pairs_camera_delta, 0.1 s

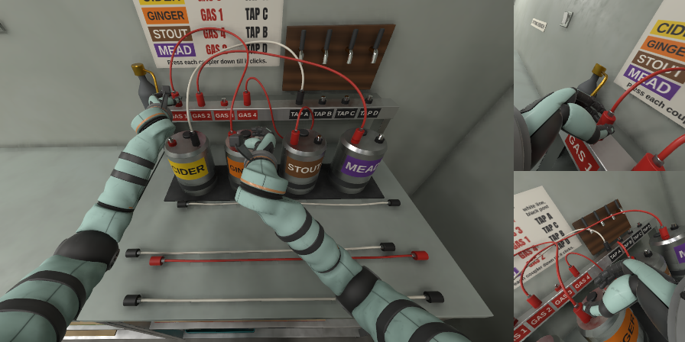R -24 -90 472, -60 -39 70, 79 -44 43, 35, tips 13 16 105, 18 63 105, 4 63 105. L -260 -232 602, 39 -49 78, 91 32 -25, 15, tips 16 -24 104, 20 -53 106, 3 -52 105. Base. Head 0 32. Camera 536, -1 -71 -71

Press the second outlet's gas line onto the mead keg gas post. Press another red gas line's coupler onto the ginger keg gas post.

R: position x=+0 y=+0 z=+0 thumb thumb_x=+0 thumb_y=+0 thumb_z=+0 index index_x=+0 index_y=+0 index_z=+0 middle middle_x=+0 middle_y=+1 middle_z=+0 | L: position x=+1 y=+6 z=+6 rotation rx=-0.4 ry=+0.0 rz=+0.0 grip=-15 thumb thumb_x=+1 thumb_y=-32 thumb_z=-16 index index_x=-4 index_y=+23 index_z=-10 middle middle_x=+1 middle_y=+13 middle_z=-6 | base forward=+0 left=+0 turn_left=+0.0 | head pan=-0.1 tilt=+0.0
